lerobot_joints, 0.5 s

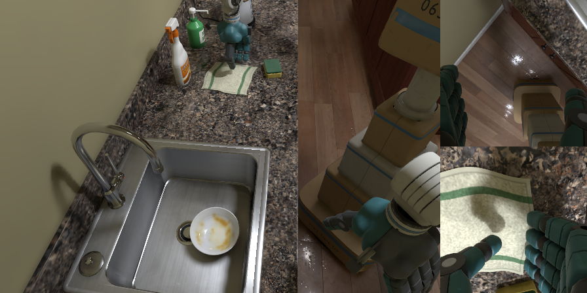R joints -9 71 88 -109 80 -42, 336 -634 919, 0 0 -100, -80 -60 0, 37, tips 0 -33 180, 43 30 183, 14 30 183, -14 30 183, -43 30 183. L joints 53 15 63 18 -114 99, 652 242 1037, 0 0 -100, 0 -100 0, 156, tips 0 97 180, 43 -93 183, 14 -93 183, -14 -93 183, -43 -93 183. Torso joints 629. Camera 974 258 1650, -32 -56 -77, -81 58 -8
{"right_j1.pos": -9.2, "right_j2.pos": 70.7, "right_j3.pos": 88.1, "right_j4.pos": -108.8, "right_j5.pos": 80.3, "right_j6.pos": -41.5, "right_grip.pos": 24, "right_thumb_x.pos": 0.0, "right_thumb_y.pos": -32.7, "right_thumb_z.pos": 180.3, "right_index_x.pos": 42.7, "right_index_y.pos": 29.9, "right_index_z.pos": 183.5, "right_middle_x.pos": 14.2, "right_middle_y.pos": 29.9, "right_middle_z.pos": 183.5, "right_ring_x.pos": -14.2, "right_ring_y.pos": 29.9, "right_ring_z.pos": 183.5, "right_little_x.pos": -42.7, "right_little_y.pos": 29.9, "right_little_z.pos": 183.5, "left_j1.pos": 53.2, "left_j2.pos": 15.4, "left_j3.pos": 63.0, "left_j4.pos": 17.7, "left_j5.pos": -114.3, "left_j6.pos": 99.2, "left_grip.pos": 100, "left_thumb_x.pos": 0.0, "left_thumb_y.pos": 96.6, "left_thumb_z.pos": 180.2, "left_index_x.pos": 42.7, "left_index_y.pos": -93.4, "left_index_z.pos": 183.4, "left_middle_x.pos": 14.2, "left_middle_y.pos": -93.4, "left_middle_z.pos": 183.4, "left_ring_x.pos": -14.2, "left_ring_y.pos": -93.4, "left_ring_z.pos": 183.4, "left_little_x.pos": -42.7, "left_little_y.pos": -93.4, "left_little_z.pos": 183.4, "t1.pos": 629.1}

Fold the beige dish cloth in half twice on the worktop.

{"right_j1.pos": -8.6, "right_j2.pos": 68.6, "right_j3.pos": 86.6, "right_j4.pos": -110.7, "right_j5.pos": 80.3, "right_j6.pos": -42.7, "right_grip.pos": 24, "right_thumb_x.pos": 0.0, "right_thumb_y.pos": -32.5, "right_thumb_z.pos": 180.2, "right_index_x.pos": 42.7, "right_index_y.pos": 29.8, "right_index_z.pos": 183.5, "right_middle_x.pos": 14.2, "right_middle_y.pos": 29.8, "right_middle_z.pos": 183.5, "right_ring_x.pos": -14.2, "right_ring_y.pos": 29.8, "right_ring_z.pos": 183.5, "right_little_x.pos": -42.7, "right_little_y.pos": 29.8, "right_little_z.pos": 183.5, "left_j1.pos": 53.2, "left_j2.pos": 15.4, "left_j3.pos": 63.0, "left_j4.pos": 17.7, "left_j5.pos": -114.3, "left_j6.pos": 99.2, "left_grip.pos": 100, "left_thumb_x.pos": 0.0, "left_thumb_y.pos": 96.6, "left_thumb_z.pos": 180.2, "left_index_x.pos": 42.7, "left_index_y.pos": -93.4, "left_index_z.pos": 183.4, "left_middle_x.pos": 14.2, "left_middle_y.pos": -93.4, "left_middle_z.pos": 183.4, "left_ring_x.pos": -14.2, "left_ring_y.pos": -93.4, "left_ring_z.pos": 183.4, "left_little_x.pos": -42.7, "left_little_y.pos": -93.4, "left_little_z.pos": 183.4, "t1.pos": 629.1}
